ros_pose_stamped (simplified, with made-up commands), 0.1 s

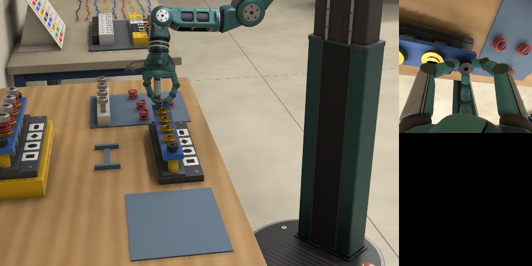R 508 -234 944, -10 -8 -99, -78 -61 13, 26, tips 0 -22 152, 20 11 152, -17 10 152. Base. Camera 1711 1140 1627, -65 -65 -40, -71 71 -1
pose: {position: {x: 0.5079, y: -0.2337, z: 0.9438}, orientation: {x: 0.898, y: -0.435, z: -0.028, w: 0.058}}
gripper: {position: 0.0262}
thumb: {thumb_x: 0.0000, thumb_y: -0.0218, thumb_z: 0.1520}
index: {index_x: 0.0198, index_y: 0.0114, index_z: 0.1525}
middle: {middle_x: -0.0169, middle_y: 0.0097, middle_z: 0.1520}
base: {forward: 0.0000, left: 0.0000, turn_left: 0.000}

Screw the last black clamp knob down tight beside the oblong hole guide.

pose: {position: {x: 0.5091, y: -0.2358, z: 0.9462}, orientation: {x: 0.896, y: -0.439, z: -0.027, w: 0.059}}
gripper: {position: 0.0274}
thumb: {thumb_x: 0.0000, thumb_y: -0.0222, thumb_z: 0.1517}
index: {index_x: 0.0201, index_y: 0.0110, index_z: 0.1521}
middle: {middle_x: -0.0174, middle_y: 0.0094, middle_z: 0.1517}
